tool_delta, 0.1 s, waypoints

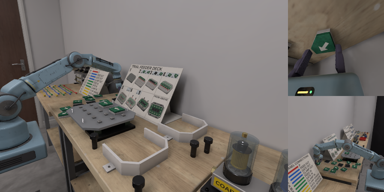R -187 288 1175, 18 98 4, -23 1 97, 63. Base. Camera 315, 1 26 97, 100 -2 0

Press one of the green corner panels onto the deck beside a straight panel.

R502499509500500499460
